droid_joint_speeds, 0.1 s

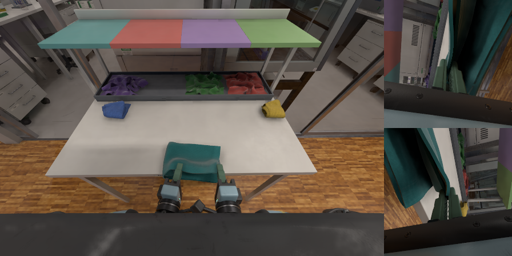R joints 49 32 -92 133 -53 -98 -8, 362 -97 870, 97 0 -24, 24 0 97, 4. L joints 46 29 -90 125 -57 -83 -5, 373 44 852, 97 -17 -17, -17 0 -98, 7. Torso joints 433. Base. Head 0 52. Camera 175 0 1337, 62 0 -78, 0 -100 0

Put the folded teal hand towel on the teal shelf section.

[0.00, 0.00, 0.00, 0.00, 0.00, 0.00, 0.00, 1.00, 0.00, 0.03, 0.01, 0.04, 0.01, 0.00, -0.01, 0.93, 0.000, 0.000, 0.000, 0.00, 0.00, 0.00]
